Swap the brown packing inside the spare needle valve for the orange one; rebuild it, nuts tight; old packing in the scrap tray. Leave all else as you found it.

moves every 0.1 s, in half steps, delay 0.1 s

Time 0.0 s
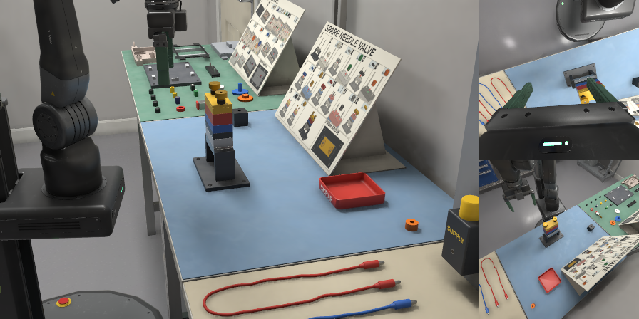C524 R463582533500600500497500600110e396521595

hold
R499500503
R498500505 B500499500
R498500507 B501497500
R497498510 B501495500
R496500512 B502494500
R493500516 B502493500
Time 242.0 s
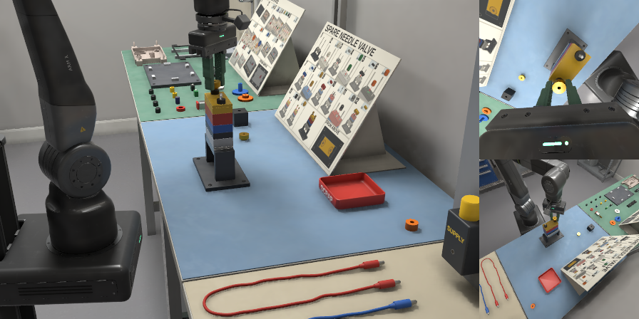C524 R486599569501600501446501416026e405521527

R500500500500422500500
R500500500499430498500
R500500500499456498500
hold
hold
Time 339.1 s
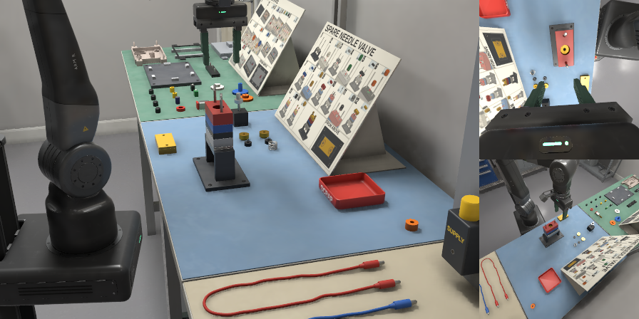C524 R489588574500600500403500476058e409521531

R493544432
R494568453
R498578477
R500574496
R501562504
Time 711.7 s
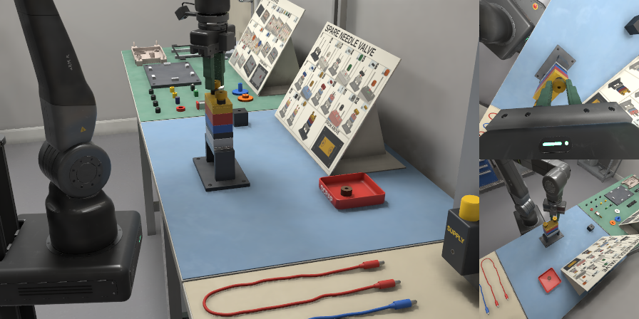C524 R485599569500600500560500580026e405521528

R500500500500580500500
R500500500500580500500
R500500500500580500500
R500500500500580500500
R500500500500580500500
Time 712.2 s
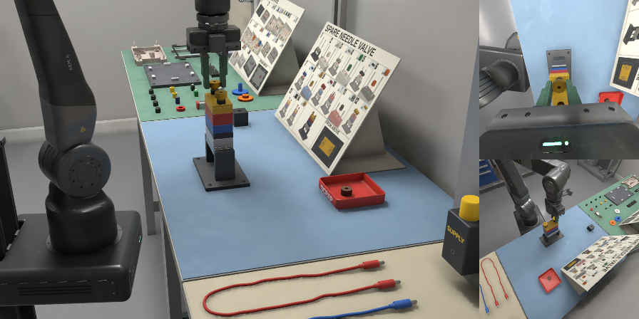C524 R485599569500600500598500518026e405521528

R500500500500570500500
R500500500500540500500
hold
hold
R500500500500500500515
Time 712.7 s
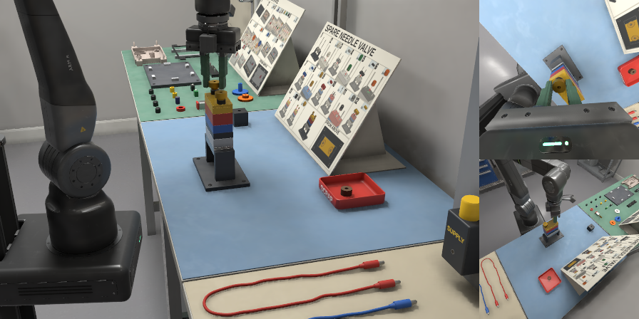C524 R485599569500600500596500471026e405521528

hold
hold
hold
hold
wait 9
R500500500500492500500
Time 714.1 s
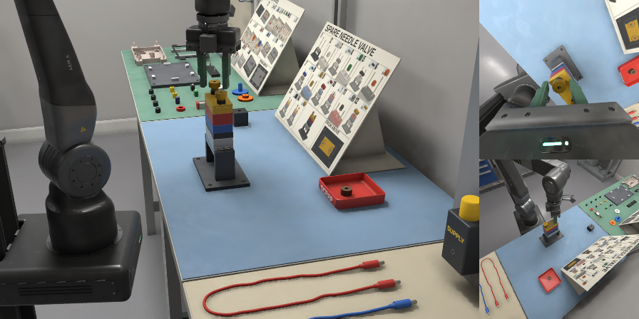C524 R486599569500600500596500471041e405521528

R500500500500470500500
R499500498500448500500
R499500498500440500500
R500498500500438500500
R500498500500438500500
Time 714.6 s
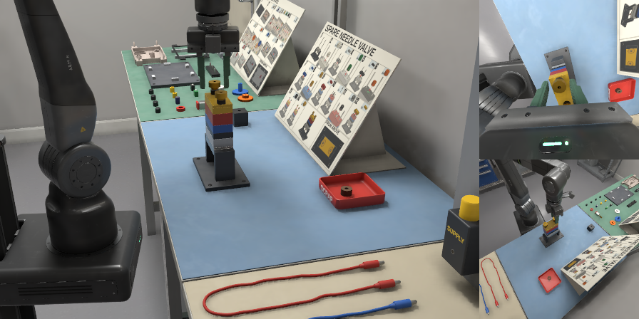C524 R485599569500600500600500509041e405521528

R500500500500438500500
R500500500500438500500
R500500500500438500500
R502500499500440500500
R501500497500440500500
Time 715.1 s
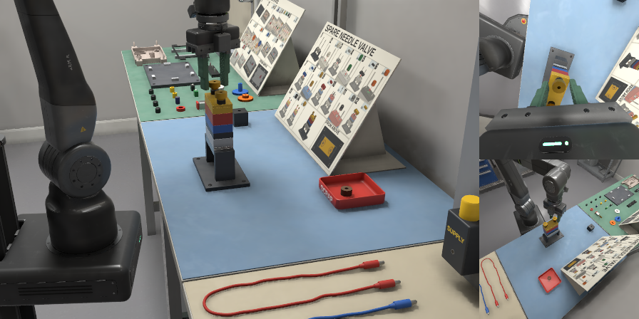C524 R485599569500600500578500563041e405521528

R499500498500438500500
R500500500500438500500
R500500500500438500500
R500500500500438500500
R500498500500438500500
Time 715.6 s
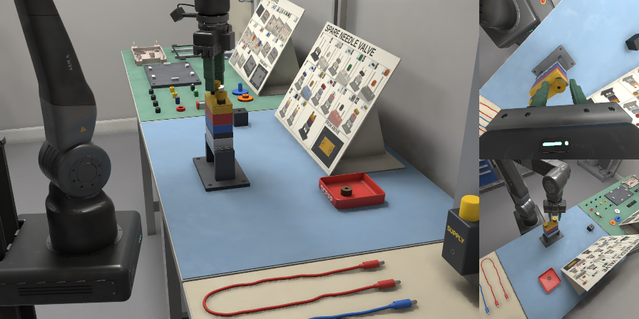C524 R485599569500600500531500595041e405521528

R500498500500440500500
R501500497498440501500
R499500498498438501500
R500500500500438500500
R500500500500438500500
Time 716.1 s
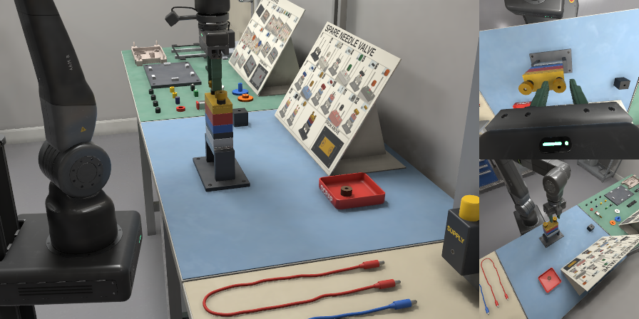C524 R485599569500600499473501596041e405521528

R500500500500438500500
R500500500500440500500
R499500498500440500500
R499500498500438500500
R500498500500438500500
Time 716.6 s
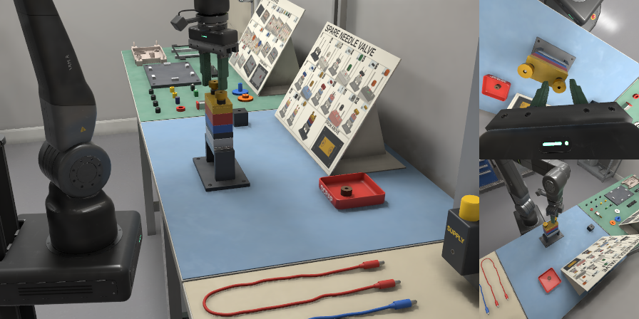C524 R485599569500600499425501566041e405521528

R500498500500438500500
R500500500500446500500
R500500500500470500500
hold
hold
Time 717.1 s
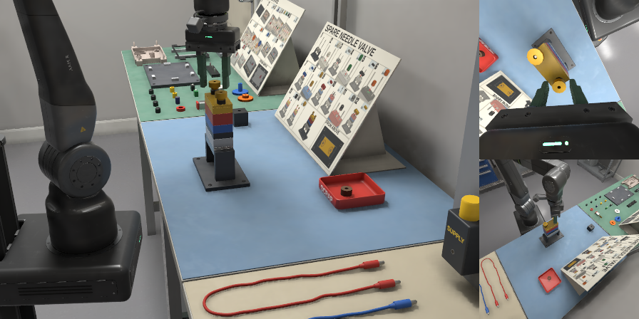C524 R485599569501600500404501529041e405521528

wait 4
R499500498500500500497
hold
hold
hold
R500500500500500500497
hold
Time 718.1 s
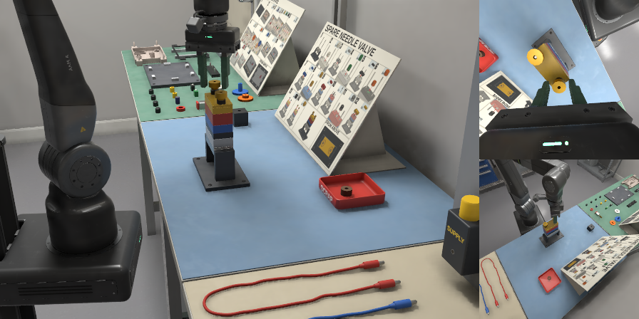C524 R485599569501600500404501529035e405521528

R500500500500500500497
hold
R502500499500500500497
hold
R500500500500500500497
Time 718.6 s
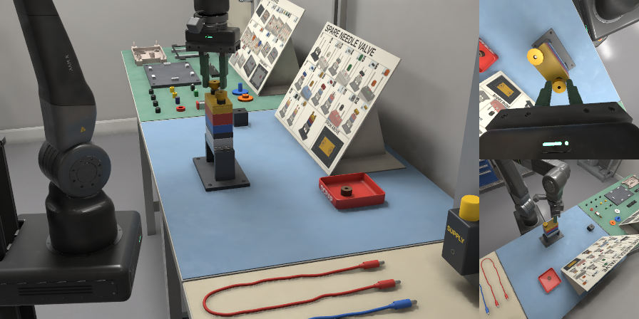C524 R486599569501600500404501529029e405521528

hold
R500498500500500500497
hold
R500498500500500500497
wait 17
R500498500500510500500
R500498500500540500500
R500498500500566500500
